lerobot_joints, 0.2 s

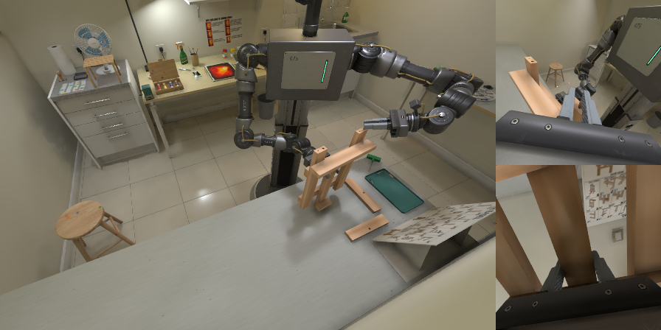R joints 27 8 -89 101 53 -23 13, 481 116 251, 83 56 1, -56 83 0, 48. L joints 71 66 -65 114 -43 52 -121, 417 207 461, -25 -93 -28, -97 26 -1, 14. Torso joints 886. Base. Camera 1135 -186 975, -69 -6 -73, -7 100 -2
{"right_j1.pos": 26.7, "right_j2.pos": 7.6, "right_j3.pos": -88.8, "right_j4.pos": 100.6, "right_j5.pos": 52.9, "right_j6.pos": -23.1, "right_j7.pos": 13.1, "right_grip.pos": 43, "left_j1.pos": 70.5, "left_j2.pos": 65.6, "left_j3.pos": -64.7, "left_j4.pos": 113.9, "left_j5.pos": -43.3, "left_j6.pos": 52.3, "left_j7.pos": -120.6, "left_grip.pos": 13, "t1.pos": 886.0, "forward.pos": 0.0, "left.pos": 0.0, "turn_left.pos": 0.0}

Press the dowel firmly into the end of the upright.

{"right_j1.pos": 26.6, "right_j2.pos": 7.7, "right_j3.pos": -88.8, "right_j4.pos": 100.1, "right_j5.pos": 52.5, "right_j6.pos": -23.3, "right_j7.pos": 13.7, "right_grip.pos": 34, "left_j1.pos": 69.2, "left_j2.pos": 65.0, "left_j3.pos": -65.7, "left_j4.pos": 112.9, "left_j5.pos": -43.1, "left_j6.pos": 52.1, "left_j7.pos": -122.3, "left_grip.pos": 13, "t1.pos": 885.6, "forward.pos": 0.0, "left.pos": 0.0, "turn_left.pos": 0.0}
